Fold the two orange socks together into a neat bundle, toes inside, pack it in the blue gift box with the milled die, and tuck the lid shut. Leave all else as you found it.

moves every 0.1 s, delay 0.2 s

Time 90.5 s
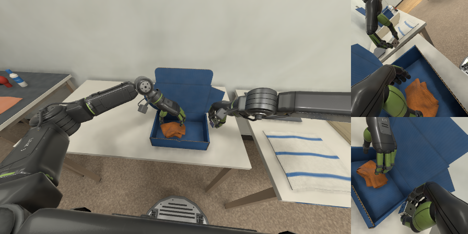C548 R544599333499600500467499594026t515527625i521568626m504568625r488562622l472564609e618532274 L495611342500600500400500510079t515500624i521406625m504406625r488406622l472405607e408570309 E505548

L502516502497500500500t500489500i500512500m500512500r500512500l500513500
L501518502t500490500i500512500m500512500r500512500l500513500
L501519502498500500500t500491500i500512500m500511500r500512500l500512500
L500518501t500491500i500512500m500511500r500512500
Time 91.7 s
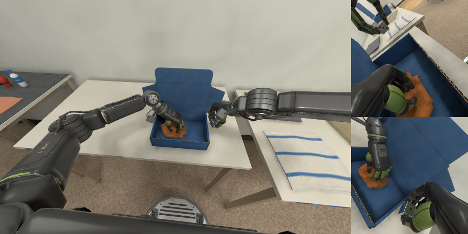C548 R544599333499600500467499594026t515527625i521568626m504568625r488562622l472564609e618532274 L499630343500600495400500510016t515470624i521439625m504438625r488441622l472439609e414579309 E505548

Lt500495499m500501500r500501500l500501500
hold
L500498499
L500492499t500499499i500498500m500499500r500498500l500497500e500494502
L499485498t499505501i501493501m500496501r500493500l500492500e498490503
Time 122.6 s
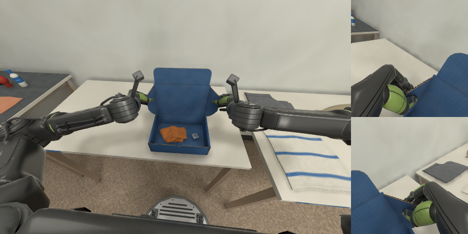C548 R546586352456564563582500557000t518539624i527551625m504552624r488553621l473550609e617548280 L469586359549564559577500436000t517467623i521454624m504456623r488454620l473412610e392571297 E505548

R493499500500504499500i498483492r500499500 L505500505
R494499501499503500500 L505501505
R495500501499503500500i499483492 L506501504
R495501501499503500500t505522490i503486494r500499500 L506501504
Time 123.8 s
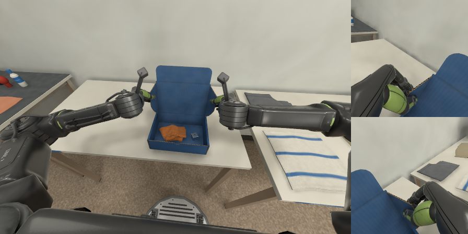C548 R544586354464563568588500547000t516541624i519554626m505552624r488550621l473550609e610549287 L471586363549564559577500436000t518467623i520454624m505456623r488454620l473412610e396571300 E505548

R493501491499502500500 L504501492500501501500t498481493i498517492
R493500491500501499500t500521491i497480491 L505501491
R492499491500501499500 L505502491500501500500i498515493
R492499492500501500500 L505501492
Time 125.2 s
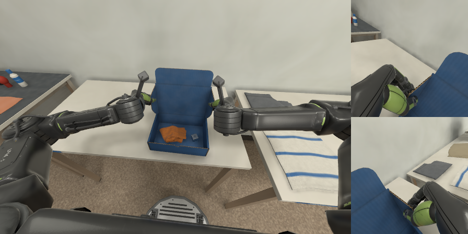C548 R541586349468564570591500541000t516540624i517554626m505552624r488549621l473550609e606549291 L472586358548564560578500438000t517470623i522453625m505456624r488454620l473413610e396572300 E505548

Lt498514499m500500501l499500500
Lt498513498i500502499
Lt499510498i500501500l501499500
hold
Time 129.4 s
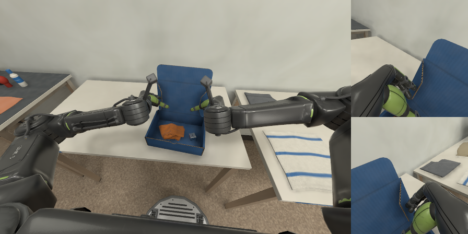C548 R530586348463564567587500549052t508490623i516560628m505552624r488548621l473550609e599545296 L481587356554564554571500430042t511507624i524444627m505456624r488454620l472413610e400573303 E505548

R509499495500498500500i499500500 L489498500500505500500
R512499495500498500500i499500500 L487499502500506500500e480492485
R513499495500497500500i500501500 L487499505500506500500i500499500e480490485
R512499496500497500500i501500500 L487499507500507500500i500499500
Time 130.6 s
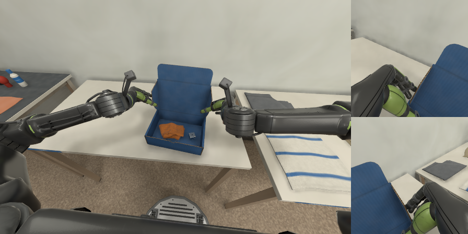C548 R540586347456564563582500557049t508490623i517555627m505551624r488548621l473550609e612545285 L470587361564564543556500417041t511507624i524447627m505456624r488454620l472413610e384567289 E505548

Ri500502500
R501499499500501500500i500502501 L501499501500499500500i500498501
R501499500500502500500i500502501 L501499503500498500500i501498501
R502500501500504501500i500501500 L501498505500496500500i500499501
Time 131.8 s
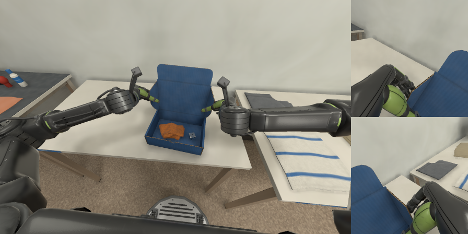C548 R542587348463564567588501548048t508489623i517552626m505551624r488548621l473550609e610545287 L470587367558564551567500425040t511507624i523448626m505456624r488454620l472413610e390569295 E505548

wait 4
R501499499
hold
hold
hold
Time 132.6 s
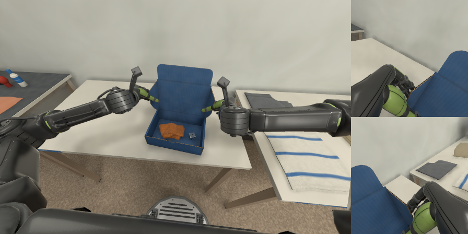C548 R543587348463564567588501547049t508489623i517553626m505552624r488548621l473550609e610545287 L470587367558564551567500425040t511507624i523448626m505456624r488454620l472413610e390569295 E505548

Rt507508502i504497499m499499501r500503500l500503500 Lt504496500i498502499m499494501r499495501l500501499
Ll500501499
Rt506507501 Lt503496500l500501499
Rt502504500 Lt501496500r500498501l500499499
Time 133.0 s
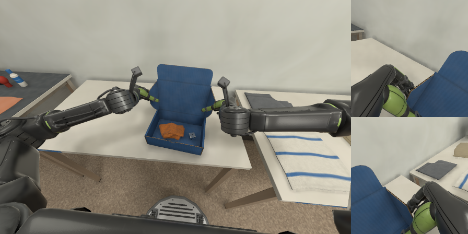C548 R543587348463564567588501547043t511493624i519550625m504551625r488549621l473551609e610545287 L470587367558564551567500425039t513505625i522449625m505453624r488452620l472414610e390569295 E505548

Rt501504500i501503501 Lt500495500l500498498
Rt500505500 Lt500495500l500495498
Rt500504500 Lt500495500l500492498
Rt500506500 Lt500493500
Rt500513500 Lt500492500
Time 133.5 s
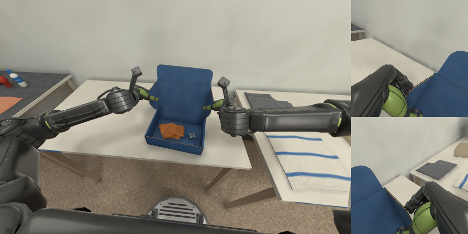C548 R543587348463564567588501547034t515500624i521547625m504551625r488551621l473553609e610545287 L470587367558564551567500425034t515499625i521450625m504450625r488449622l472418611e390569295 E505548

Rt500518500 Lt500488500
Rt500517500 Lt500488500
Rt500514500 Lt500489500
Rt500511500 Lt500490500
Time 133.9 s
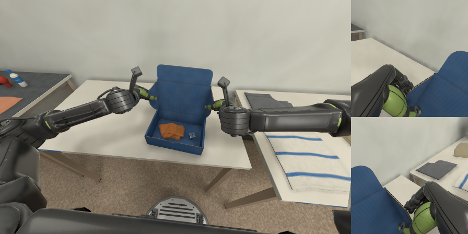C548 R543587348463564567588501547021t515514625i521548625m504551625r488551621l473553609e610545287 L470587367558564551567500425024t515489625i521450625m504450625r488449622l472410609e390569295 E505548

Rt500510500 Lt499491499
Rt500509500 Lt499492499
Rt500505499i500497499r500496500l500496500 Lt500493500i500499500
Rt501509497i499492497m501498499
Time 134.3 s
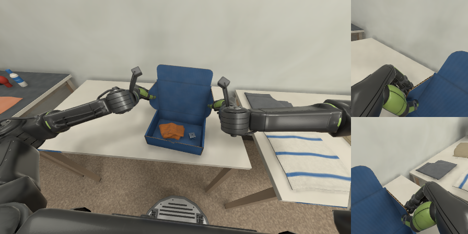C548 R543587348463564567588501547006t515529625i521549625m504551625r488551621l473553609e610545287 L470587367558564551567500425011t515476624i521450625m504450625r488449622l472410609e390569295 E505548

Rt501515495i499488495m501496498 Lt500496500
Rt501516494 Lt500495500
Rt501517495i498487495m500496499 Lt500495500
Rt501515495 Lt500496500
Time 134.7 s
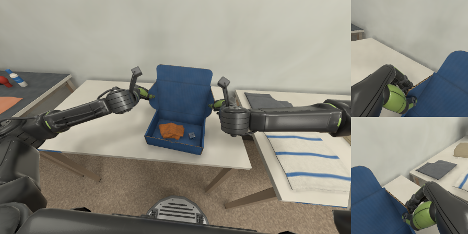C548 R543587348463564567588501547001t515533624i521549625m504549624r488547621l473549610e610545287 L470587367558564551567500425004t515469624i521448625m504450625r488449622l472410609e390569295 E505548

Lt500499499r500504500
Rt501516495i497489495 Lt500493497i499506498m500502499
Lt501487495i499509496m500504498
R498499499501501500500 L501499498500498500500t501485495i499510496
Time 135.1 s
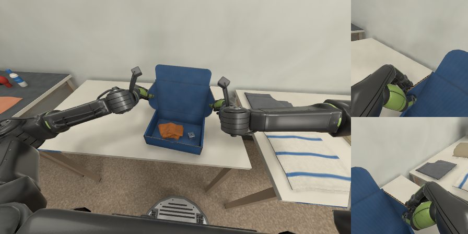C548 R543587348463564567588501547000t516533624i523548625m504546623r488547621l473549609e610545287 L470587367557564551567500425002t515465624i521447626m504450625r488450622l472410609e390569295 E505548

R497499498 L502499497500497501500
R495499497500502499500i496486494 L503499495500496501500
R493500496499503499500 L504499493499495500500i499510496
R492500496499503500500 L504500492499495500500m501504498
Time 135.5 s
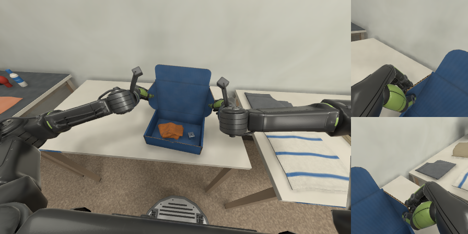C548 R542587348464564568589501546000t516534624i524549625m504546624r488547621l473549609e609546288 L470587366556564552569500427000t515463623i521448625m504451625r488453622l472410609e391570296 E505548

R492501496499503500500 L504500492500494501500
R492502496499503499500i503489496m500498499e488497510 L504500491499494501500
R491503495498503499500e485493511 L504501489499494501500e509500508
R490504495498502499500e486493510 L504502488499494501500
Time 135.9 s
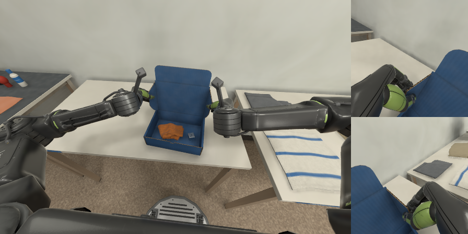C548 R540587347468565569591500542000t515534624i517548625m504546624r488547621l473549609e605546292 L471587364551565557574500433000t515463623i522448625m504451625r488453622l472410609e394571298 E505548

R489503496498502499500t498515495e485493510 L505502487499495501500
R491504496498502500500e487494508 L505503488499496500500
R493504497e491493505 L504503490499498500500
R495503498499499500500t495515495i496487495m500501500 L504502493499499500500
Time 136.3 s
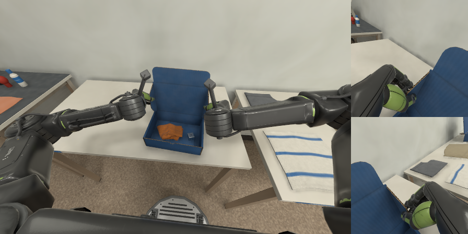C548 R537588345473567569593500537000t519533624i523549625m504545623r488547621l473549609e598543296 L471588360544566561581500441000t516463624i522447626m504451625r488453622l472410609e398571302 E505548

L504502495
Lt499488496
Rm500499499 L504501498
R498503500
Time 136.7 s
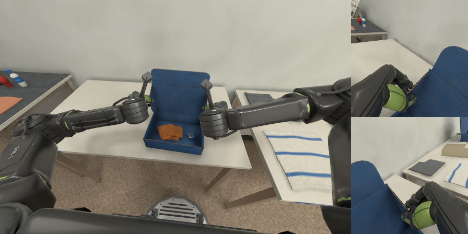C548 R535589345474567569594500535000t517533624i521550626m504546623r488547621l473549609e596541298 L471588358542566563583500444000t516463623i522446626m504450625r488453622l472410609e400572303 E505548

R497504499 L504502497498502500500
R497505497e497496501 L503503495
R496506495e494493502 L502504493498503501500
R494507494e493493503 L501505492
R494508493498499500500e492496504 L501506491498503501500
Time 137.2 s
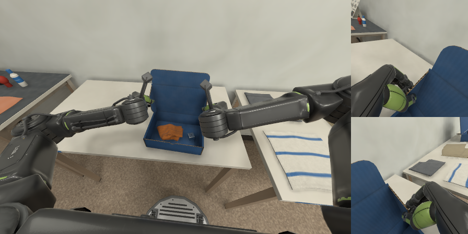C548 R535589344474567570594500535000t516533624i520550626m504546623r488547621l473549609e595540298 L471588357542566562583500444000t516463624i522446626m504450625r488453622l472410609e399572303 E505548

R494510492e492497504 L501507490
R494510493e492497504 L502507490
R495511493498498500500e493497503 L502508490497502500500
R496511493497498500500e494496502 L502508491497502501500
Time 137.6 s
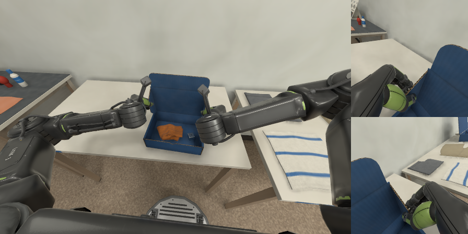C548 R534591341475567570594499535000t516534624i520552626m504546623r488547621l473549609e592537300 L470590354542567561582501443000t516463624i522446626m504451625r488453622l472410609e398573302 E505548

R496511493e494496502 L502509490
R497510494497498500500e494496502 L503509491
R497510495e494497502 L503509492498501501500t498489496
R497510496e495499502 L503509493497501501500
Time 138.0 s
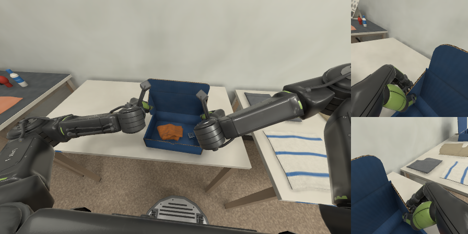C548 R533594338475568569594499535001t515533624i520552626m504546623r488547621l473549609e589535301 L470592351542568560582501442000t516463624i522446626m504451625r488453622l472410609e397574301 E505548

R498510496 L503509494
R498508497497499500500 L503508495
R498508498e496498502 L503508496
R498506499e496496501 L503507498
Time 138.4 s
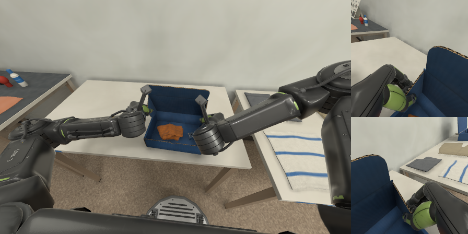C548 R533597336475569568594499535001t515533624i520553626m504546623r488547621l473549609e587534302 L470595349541569559582501443000t516463624i522446626m504451625r488453622l472410609e397575301 E505548

R498504500t499514496i499483493m500499500e499498500 L503505499498502500500
Re501500500
hold
hold
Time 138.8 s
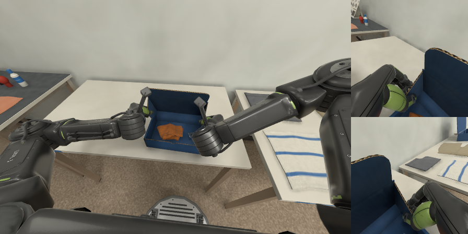C548 R532598335476570567594499535001t514533624i519552626m504546623r488547621l473549609e585534302 L470596348541570559582500443000t516463624i522446626m504451624r488453622l472410609e397576300 E505548

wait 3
Lt497489496i498513495
R499502500 L503503499
R499504499t499513496i502482493 L503504498
R498505497499498501500 L503506497499502501500
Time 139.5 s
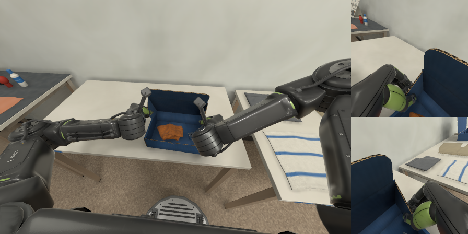C548 R532599335475570567594499535001t514533624i518552626m504546624r488547621l473549609e585534302 L470596348541570559582500442000t516463624i521446626m504451624r488453622l472410609e397576300 E505548

R498507496 L502508495499503500500
R498509496 L502509494
R498510497 L502510495498503500500
R499510499499498501500 L503510496
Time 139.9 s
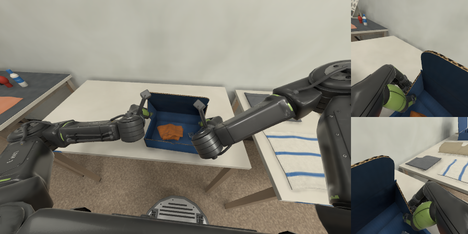C548 R532600334475570567593499536001t514533624i517551626m504546623r488547621l473549609e585535303 L469598346542570558581500441000t516464624i520446626m504451624r488453622l472410609e396576299 E505548

R500510500 L503510497
R501510500 L503511497499501500500
R501511500 L502511498
R501510501499498500500 L503510498
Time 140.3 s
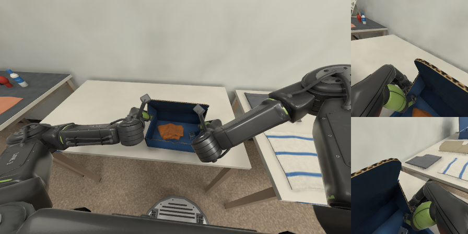C548 R532604334474570567593500536001t514532624i517551626m504546623r488547621l473549609e584537304 L469601345542570558580500441000t515464624i520446626m504451625r488453622l472410609e395577297 E505548

R502508503 L503510500
R503507505499498501500 L504509501499500500500
R503505506t498513496 L504507503
R503503507498498501500 L505506505498500500500
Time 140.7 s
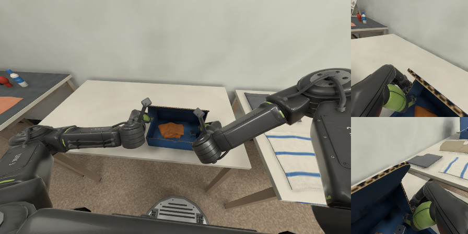C548 R533607335474570567593499537000t514533624i517551625m504545623r488547621l473549609e584540304 L470604345542570558581501441000t515464624i520447626m504451624r488453622l472410609e396579297 E505548

R502501507 L504504506t497488496i500512495m500502499
R502501506499498501500 L504504505
R502501505 L504503504
L504503502
